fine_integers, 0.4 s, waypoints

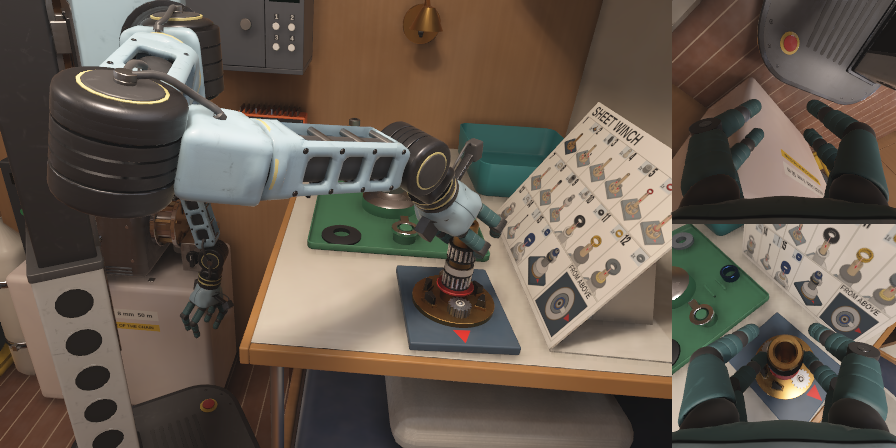R 415 -429 1017, 71 18 -68, 25 -97 0, 51, tips 19 -33 131, 19 33 131, -19 28 133, -19 -26 133. L 159 201 464, -20 2 -98, -90 -40 17, 46, tips 19 31 131, 19 -31 131, -19 -31 131, -19 31 131. Base. Camera -74 -879 1358, 45 76 -47, 87 -48 5
41476,-42881,101665,-27762,-3479,-12012,5058,1857,-3349,13105,1857,3329,13129,-1857,2771,13296,-1857,-2567,13295,15879,20141,46369,25365,-16708,-2743,4636,1856,3122,13128,1857,-3134,13103,-1857,-3133,13103,-1857,3116,13103,0,0,0

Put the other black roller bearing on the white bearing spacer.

41401,-42906,100641,-27783,-3474,-11991,5003,1857,-3339,13103,1857,3270,13124,-1857,2671,13296,-1857,-2666,13295,15874,20155,46345,25367,-16703,-2737,4655,1856,3136,13130,1857,-3086,13157,-1857,-3085,13157,-1857,3156,13156,-1,1,-1
